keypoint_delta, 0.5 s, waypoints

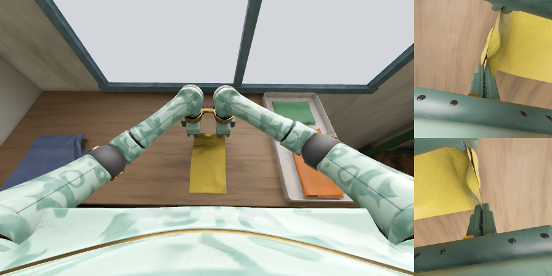R 56 558 339, -2 100 2, 0 -2 100, 3. L -46 556 341, 2 100 1, 0 1 -100, 2. Base. Head 0 60. Camera 1408, 0 87 50, 100 0 0

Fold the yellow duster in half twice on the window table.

R501470469500500500500499509 L500469468499500503499499512 B500500500
